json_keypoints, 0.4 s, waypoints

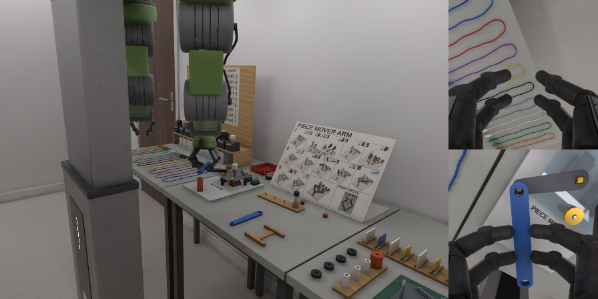R 360 222 81, 0 0 -100, 62 -79 0, 15, tips 18 -17 130, 18 14 130, -18 16 130, -18 -16 130. L 236 550 195, 0 0 -100, -91 42 0, 30, tips 18 23 147, 18 -23 147, -18 -23 146, -18 23 147. Base. Camera -314 -778 480, 59 76 -25, 79 -61 2
{"right": {"points": [360.5, 221.8, 201.1, 349.6, 235.2, 81.1, 370.8, 208.0, 81.1], "thumb": [18.0, -16.5, 129.7], "index": [18.4, 14.0, 129.9], "middle": [-18.4, 15.7, 130.3], "ring": [-18.4, -16.0, 130.4]}, "left": {"points": [236.3, 549.9, 314.5, 213.6, 560.5, 194.6, 258.7, 539.5, 194.5], "thumb": [18.3, 22.6, 146.5], "index": [18.4, -23.1, 146.6], "middle": [-18.4, -22.8, 146.3], "ring": [-18.4, 23.0, 146.8]}, "base": [0.0, 0.0, 0.000]}

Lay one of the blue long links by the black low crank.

{"right": {"points": [363.2, 223.6, 199.4, 357.0, 231.5, 79.4, 369.2, 215.7, 79.4], "thumb": [18.1, -11.5, 127.0], "index": [18.4, 4.1, 124.8], "middle": [-18.4, 4.5, 124.2], "ring": [-18.4, -5.0, 124.3]}, "left": {"points": [236.3, 550.2, 314.4, 213.6, 560.8, 194.4, 258.4, 539.8, 194.3], "index": [18.4, -23.2, 146.5], "middle": [-18.4, -22.9, 146.3], "ring": [-18.4, 23.1, 146.8]}, "base": [0.1, 0.1, 0.000]}
